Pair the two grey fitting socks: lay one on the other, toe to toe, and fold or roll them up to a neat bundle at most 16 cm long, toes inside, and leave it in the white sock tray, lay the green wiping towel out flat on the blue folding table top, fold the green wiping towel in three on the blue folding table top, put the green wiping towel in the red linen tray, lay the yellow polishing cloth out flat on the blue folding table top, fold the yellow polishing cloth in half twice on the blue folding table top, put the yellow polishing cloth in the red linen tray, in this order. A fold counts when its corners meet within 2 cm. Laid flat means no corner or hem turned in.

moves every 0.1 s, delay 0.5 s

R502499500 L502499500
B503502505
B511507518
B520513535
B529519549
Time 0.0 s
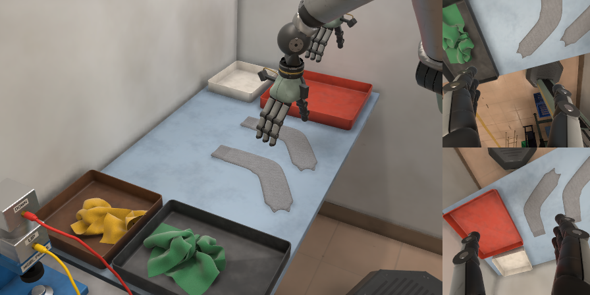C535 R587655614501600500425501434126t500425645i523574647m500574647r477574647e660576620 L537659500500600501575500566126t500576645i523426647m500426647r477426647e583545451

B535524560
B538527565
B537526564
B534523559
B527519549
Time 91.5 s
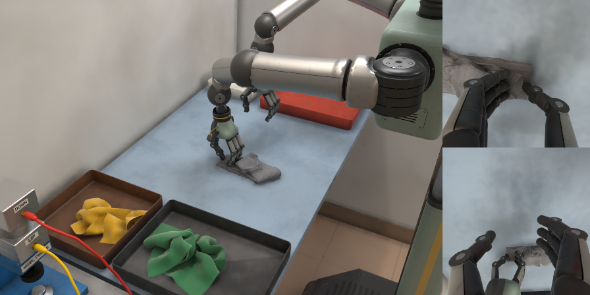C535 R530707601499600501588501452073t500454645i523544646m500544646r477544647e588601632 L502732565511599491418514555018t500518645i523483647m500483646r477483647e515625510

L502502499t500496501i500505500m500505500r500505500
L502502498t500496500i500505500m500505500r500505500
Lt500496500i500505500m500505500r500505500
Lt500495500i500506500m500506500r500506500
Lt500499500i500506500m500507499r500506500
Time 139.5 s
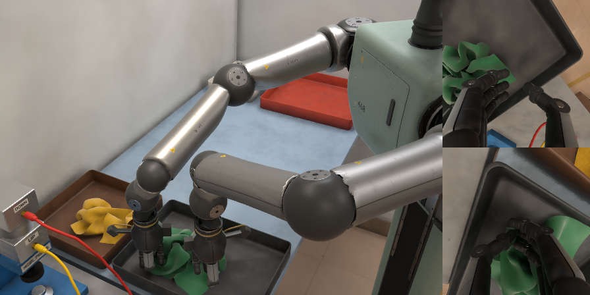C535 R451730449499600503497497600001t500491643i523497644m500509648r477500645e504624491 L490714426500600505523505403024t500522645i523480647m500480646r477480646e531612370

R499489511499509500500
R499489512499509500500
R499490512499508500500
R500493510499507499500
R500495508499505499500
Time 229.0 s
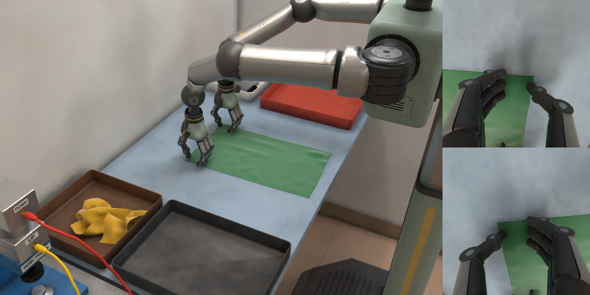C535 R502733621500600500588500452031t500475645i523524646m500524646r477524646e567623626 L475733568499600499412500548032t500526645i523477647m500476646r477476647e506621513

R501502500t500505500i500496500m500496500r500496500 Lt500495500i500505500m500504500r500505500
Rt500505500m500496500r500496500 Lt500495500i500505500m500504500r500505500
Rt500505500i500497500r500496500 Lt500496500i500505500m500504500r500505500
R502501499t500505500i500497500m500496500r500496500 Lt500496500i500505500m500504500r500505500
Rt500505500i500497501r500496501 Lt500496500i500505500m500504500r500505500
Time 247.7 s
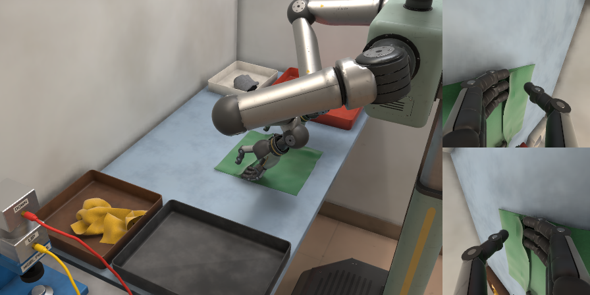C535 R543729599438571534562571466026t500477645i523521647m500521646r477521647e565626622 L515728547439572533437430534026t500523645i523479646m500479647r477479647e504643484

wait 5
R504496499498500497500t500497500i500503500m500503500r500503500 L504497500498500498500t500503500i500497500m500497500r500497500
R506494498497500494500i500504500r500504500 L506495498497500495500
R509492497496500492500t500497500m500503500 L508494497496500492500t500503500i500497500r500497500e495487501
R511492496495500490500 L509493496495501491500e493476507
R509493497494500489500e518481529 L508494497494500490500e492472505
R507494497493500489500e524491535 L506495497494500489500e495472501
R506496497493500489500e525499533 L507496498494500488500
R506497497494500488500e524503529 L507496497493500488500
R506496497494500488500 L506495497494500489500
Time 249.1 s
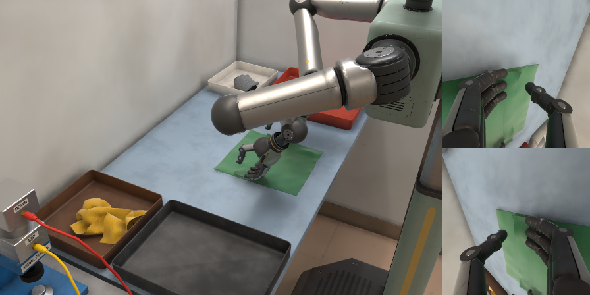C535 R546726598447579530570561462032t500475645i523524647m500524647r477524647e568618629 L518727545447580529430440539032t500526645i523476647m500476647r477476647e503639484

R506497498494500489500 L506497497494500489500e496486496
R506498498494500489500 L505498496494500488500e497484500
R505498498494500489500 L504497497494500488500
R504498498493500489500 L503498498494500489500
R505500498493500488500 L504499498494500489500
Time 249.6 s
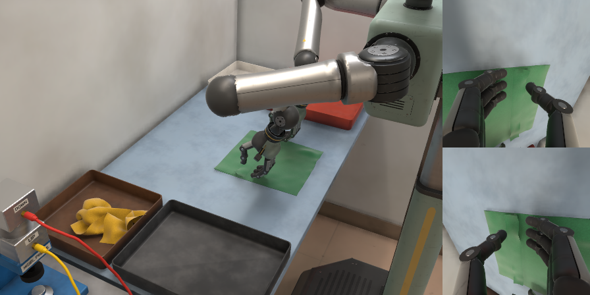C535 R549724597466592519580539456033t500474645i523525647m500524647r477525647e579616643 L522725544465592518420460545032t500526645i523476647m500476647r477476647e501628483

R504501499494500489500 L504501499494500488500
R503501500494500489500e502498502 L503502499494500489500
R503501500495500491500 L502502499495500491500
R502501500497500494500 L502501500497500493500
R502501500498500497500
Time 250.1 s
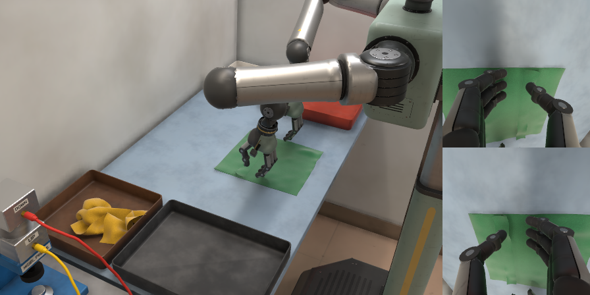C535 R552724595486599508586516452033t500474645i523525647m500524647r477525647e584614648 L524724542485599507414484548032t500526645i523476647m500476647r477476647e500623481

hold
hold
hold
L500499499499500500500
R500500500
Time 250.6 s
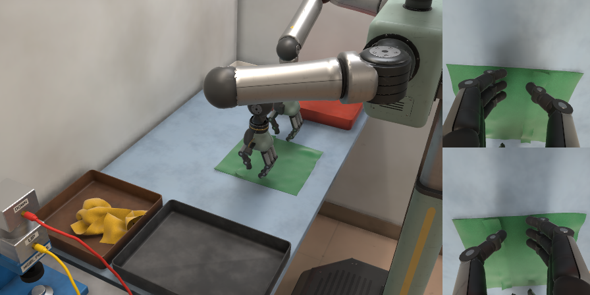C535 R553725595500600500588500452033t500474645i523525647m500524647r477525647e585614649 L525725542500600500413500548032t500526645i523476647m500476647r477476647e500623482

R500501500 L501499500
hold
hold
hold
R501501500501500500500 L501502499
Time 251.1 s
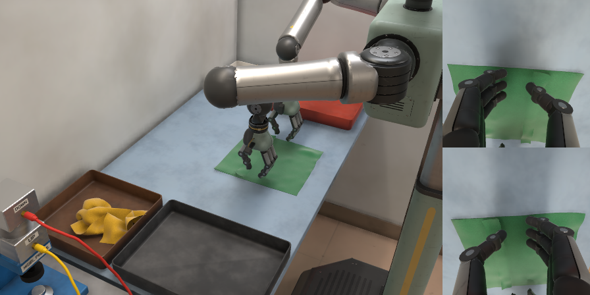C535 R553725595500600500588500452033t500474645i523525647m500524647r477525647e585614649 L525725542500600499412501548032t500526645i523476647m500476647r477476647e500623482

R501503500 L501504499
R502506499 L501507499
R501508499 L501509499
R501509499 L501510499501500501500
R501509500501500500500 L501509500
R501507500 L501507500
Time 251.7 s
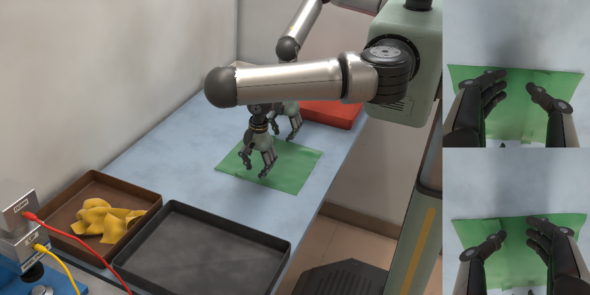C535 R553726595500600500588500452033t500474645i523525647m500524647r477525647e585615648 L525726542500600499413501548032t500526645i523476647m500476647r477476647e500623482

R501504499 L501504500
hold
R501500500 L501500500
hold
hold
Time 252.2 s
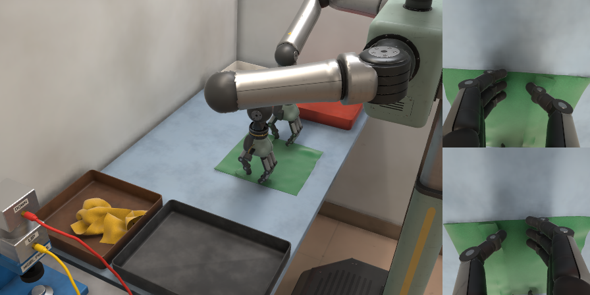C535 R553731595500600501588501452033t500474645i523525647m500524647r477525647e584618647 L525731542499600500413500549032t500526645i523476647m500476647r477476647e500627482

hold
hold
hold
L500500499
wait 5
R501501499 L501501500
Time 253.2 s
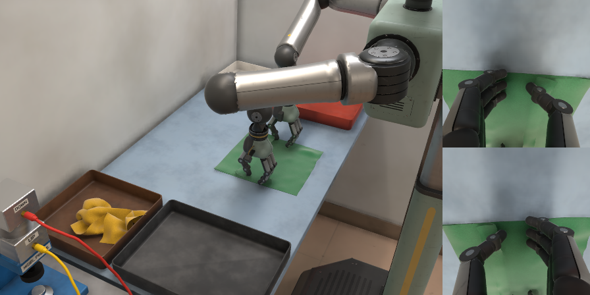C535 R553732595500600501588501452033t500474645i523525647m500524647r477525647e584618647 L525732542499600500413500548032t500526645i523476647m500476647r477476647e500627482

hold
R501502500 L501502500
R500502500
R501502500 Lm500499500
L501502499
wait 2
R501501500
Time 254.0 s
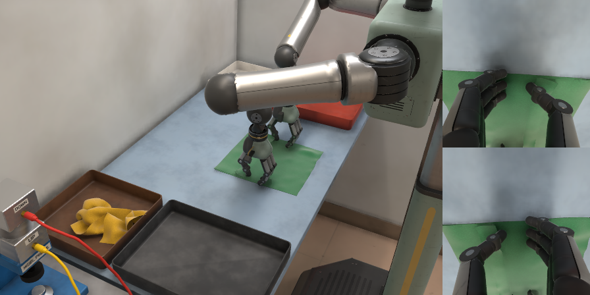C535 R553733595500600501588501452033t500474645i523525647m500524647r477525647e583619647 L525733542499600500413500548032t500526645i523476647m500476647r477476647e500628482

L501501500
hold
Lm500498500
Lr500499500
R500502500 Lm500498501
Rt500499501 L501502499
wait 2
Rt500503500i500496500m500497500r500496500 Lt500497500i500503500m500502500r500503500
R501501500t500505500i500495500m500495500r500495500 Lt500495500i500505500m500504500r500504500
Ri500495500r500495500 L501501499r500504500
Rt500505500i500495500m500496500r500495500 Lt500496500i500505500m500504500r500504500
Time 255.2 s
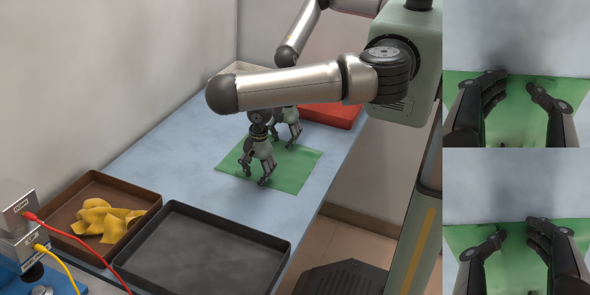C535 R553733595500600501588501452032t500474645i523525647m500524646r477525647e584619647 L525733542499600500413499548033t500526645i523476647m500476646r477476646e500628482

Rt500505500i500495500m500496500r500495500 Lt500496500i500505500m500504500r500504500
Rt500505500i500495500m500496500r500495500 Lt500496500i500505500r500504500
Rt500505500i500495500m500496500r500495500 Lt500496500i500505500m500504500r500504500
Rt500504500i500495500m500496500r500495500 L501502500t500496500i500505500r500504500
R501502500t500504500i500495500m500496500r500495500 Lt500496500i500505500m500503501r500504500
Rt500504500i500495500m500496500r500495500 L501501499t500496501i500505500m500503501r500504501
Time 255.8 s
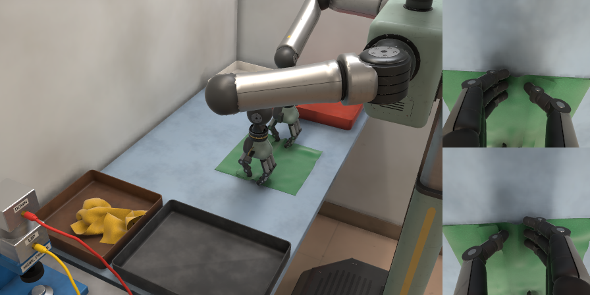C535 R553733595500600501588501452023t500479645i523519647m500519646r477519647e583619647 L525733542499600500413499548024t500522645i523481647m500480646r477480646e500628482

Rt500504500i500495500m500496500r500495500 Lt500496501i500505500m500504501r500504501
Rt500504500i500495500m500496500r500495500 L500502499t500496500i500505500m500504500r500505500
Rt500504501i500495500m500496501r500495501 Lt500495500i500505500m500505500r500506500
R502501499t500504501i500495500m500496501r500495501 L501502499t500495500i500505500m500505500r500506500
Rt500504500i500494500m500496500r500495500 Lt500495500i500505500m500504500r500505500
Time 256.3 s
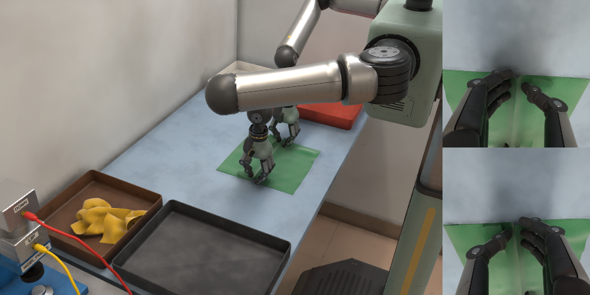C535 R553733595499600501588501452011t500485645i523512647m500514646r477512646e583619647 L525733542499600500413499548014t500517644i523488647m500485646r477485646e500628482

R501502500t500505500i500494500m500495500r500494500 Lt500495500i500506500m500505500r500506500
Rt500501499m500494499 Lt500500499m500505500r500506500
R501502500t500503499i500498499m500498499r500498499 L501501499t500501500m500506500r500506500
R501502500t500507497i500497498m500495498r500496498 Lt500497499i500502499m500502499r500502499
Rt500511496i500496498m500494498r500495498 Lt500492497i500502498m500502498r500502498
